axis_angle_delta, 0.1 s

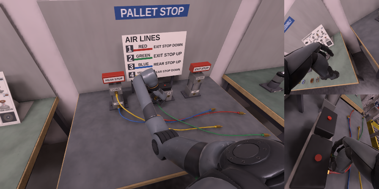R 580 -384 41, 16 21 -96, -53 -80 -27, 0, tips 15 38 106, 25 56 109, 6 45 64, -14 43 56. L 437 374 289, 0 0 -100, -100 -1 0, 38, tips 17 -9 123, 27 -84 125, 6 -44 75, -13 -40 67. Base. Head -28 42. Camera 121 -39 619, 66 -35 -67, -47 -88 0

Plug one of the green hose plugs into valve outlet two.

right position: 0.0 0.0 0.0; rotation: -0.28 -0.25 0.93 0.5; gripper: 0.0; thumb: 0.4 0.7 -0.3; index: -0.1 -1.1 -0.6; middle: 0.0 0.0 0.0; ring: 0.0 0.0 0.0
left position: 0.2 0.0 -0.1; rotation: -0.01 1.00 -0.07 0.1; gripper: 3.8; thumb: 0.0 0.0 0.0; index: 0.0 0.0 0.0; middle: 0.0 0.0 0.0; ring: 0.0 0.0 0.0
base: 0.0 0.0 0.0
head: 0.1 0.0
